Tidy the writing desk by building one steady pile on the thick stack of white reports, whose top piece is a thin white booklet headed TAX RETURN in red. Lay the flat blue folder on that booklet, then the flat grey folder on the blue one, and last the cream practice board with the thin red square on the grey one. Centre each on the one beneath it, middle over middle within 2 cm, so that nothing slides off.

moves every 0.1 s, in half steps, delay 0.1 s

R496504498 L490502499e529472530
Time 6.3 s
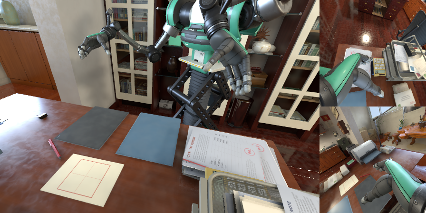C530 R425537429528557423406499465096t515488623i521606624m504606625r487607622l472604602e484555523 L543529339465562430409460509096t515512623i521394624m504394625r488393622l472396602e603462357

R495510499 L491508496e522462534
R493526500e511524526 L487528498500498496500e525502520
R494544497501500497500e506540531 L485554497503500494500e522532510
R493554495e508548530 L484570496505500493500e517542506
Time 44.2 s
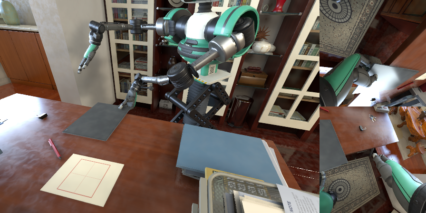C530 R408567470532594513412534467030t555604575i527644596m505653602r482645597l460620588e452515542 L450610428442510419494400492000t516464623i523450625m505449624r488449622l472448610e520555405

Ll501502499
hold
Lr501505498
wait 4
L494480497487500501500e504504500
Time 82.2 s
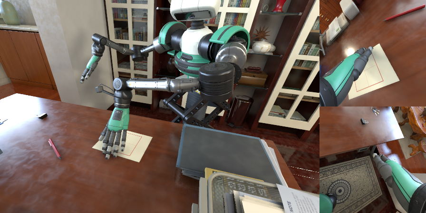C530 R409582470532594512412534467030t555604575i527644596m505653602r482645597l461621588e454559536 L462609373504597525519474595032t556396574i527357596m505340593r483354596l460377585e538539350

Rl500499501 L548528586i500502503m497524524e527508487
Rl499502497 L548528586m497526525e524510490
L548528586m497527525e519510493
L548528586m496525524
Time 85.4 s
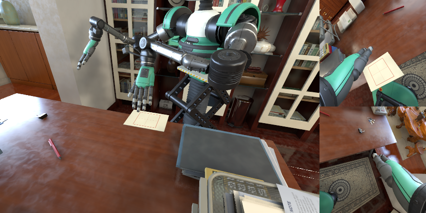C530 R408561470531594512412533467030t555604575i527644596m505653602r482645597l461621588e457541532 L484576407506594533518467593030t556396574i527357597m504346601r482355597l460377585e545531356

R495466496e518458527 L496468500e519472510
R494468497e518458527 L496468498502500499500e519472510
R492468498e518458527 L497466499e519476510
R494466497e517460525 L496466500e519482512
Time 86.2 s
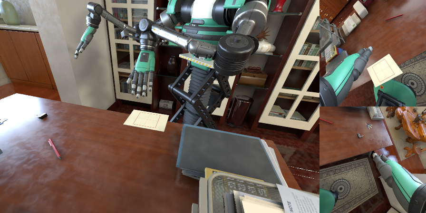C530 R408546470532594512412534467030t555604575i527644596m505653602r482645597l461621588e461524529 L484561408506594534518466592030t556396574i527357597m504346601r482355597l460377585e549522363

L495506499501500497500
R491500496
L496502500500500500500
Ll499499498
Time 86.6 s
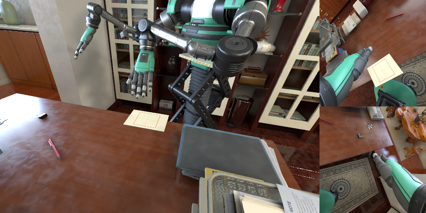C530 R408547470532594512412534467030t555604575i527644596m505653602r482645597l460621588e461524529 L483562407507594534518466592030t556396574i527357597m504346601r482355597l460377585e550524364

Lt507505503i499503504m500500499
Lt521527517i497513514m500509509r501504504l500499499
Lt518556535i496522519m500526518r502514513l503502503
Lt489582545i496528520m500539519r504524518l506507508
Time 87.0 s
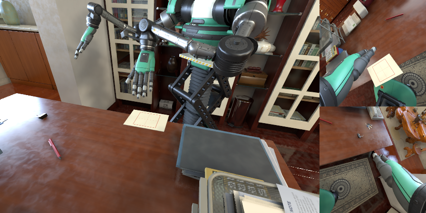C530 R408547470531594512412534467030t555604575i527644596m505653602r482645597l460621588e461524529 L484562408507594534518466592036t570410584i525364605m504353609r483357600l460377586e550524364

Lt443591534m500537512r504531519l509515514
Lt444564516i498512507l508512511
Lt466532501i499509504r501514506
Lt487512497l503506504
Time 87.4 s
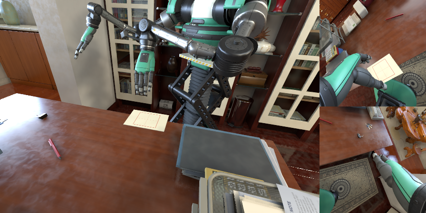C530 R408547470531594512412534467030t555604575i527644596m505653602r482645597l460621588e461524529 L484562408507594534518466592096t524505625i522388622m504393625r487389621l470391599e550524364

L496504500500502500500t493500500i500505502m500502500r500504500l502504503
L497510511499522491500t495492500i500506501m500507500r500508500l501505503e499484491
Rl500499501 L498518524497546483500t498486501i500510501m500512500r500512500l500508504e483458487
Rl500502497 L500524532497558479500t499488500i500512500m500512500r500512500l500509504e471442487
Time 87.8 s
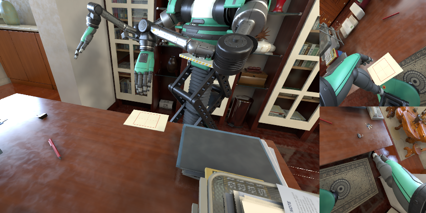C530 R408546470531594512412534467030t555604575i527644596m505653602r482645597l460621588e461524529 L484563409514594532527465590090t515504625i521399626m504398625r487398622l472399604e549522364

L502526531497560479500t499490500i500510500m500512500r500512500l501509504e472456496
L501524530496560477500t500490500i500510500m500512500r500512500l501508503e475478505
L503524529496560477500t500488500i500511500m500512500r500512500l500511502e475490512
L503524529497560479500t500489500i500510500m500512500r500512500l500513501e476492514
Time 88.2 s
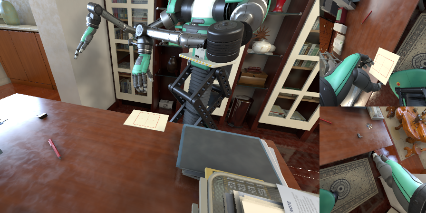C530 R408547470531594512412534467030t555604575i527644596m505653602r482645597l461621588e461524529 L486567415541590516558461571061t515490625i521414626m504414625r487414622l473410609e541514364

L504524528496560477500t500491500i500511500m500512500r500512500l500510500e477492516
L505522525494558478500t500495500m499507500r500507500l500505499e476492519
L505522525494558478500t500495499i500504499m500501499r500505500l500505500e476492519
L506524522493560476500t500501500i500502500m500501500r500501500l500499500e474492520
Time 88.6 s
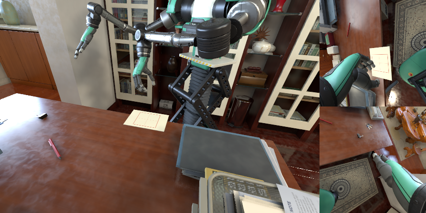C530 R408546470531594512412534467030t555604575i527644596m505653602r482645597l461621588e461524529 L489571420557581490577451542039t515480625i521426626m504427625r487426622l473423609e535513369

L506522522493560476500t500497500i500504500m500504500r500503500l500504500
L505522520493558476500t501491498i500506499m500503500
L506522518493558476500t500499500i500502500m500501500r500501500l500499500
L505522516492558475500t500496500i500503500m500501500r500501500l500501500
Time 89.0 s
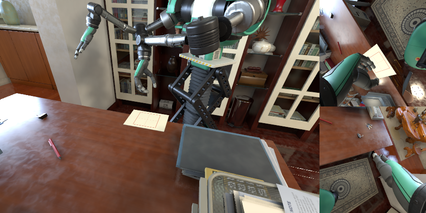C530 R408547470531594512412534467030t555604575i527644596m505653602r482645597l461621588e461524529 L491575423560569459578438510029t515474624i521431625m504429625r487429622l472427609e528512375

L505522516492558475500t501490498i500506499m500504499
L504522514491558473500t500501500i500499500m500501500
L504520511489558474500i500497500
L503520510489556474500e476488530
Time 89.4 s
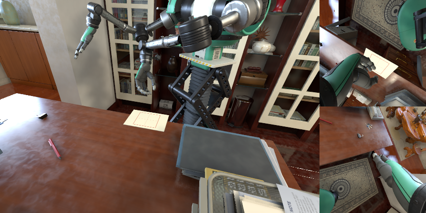C530 R408546470531594512412534467030t555604575i527644596m505653602r482645597l461621588e461524529 L492578425547554430562424483024t516471623i521433625m504431625r487430622l472427609e523512382

L503520510488556472500
L502520511487556470500
Rl500499501 L501520509487554470500
Rl499502497 L499520505486554469500e497524527
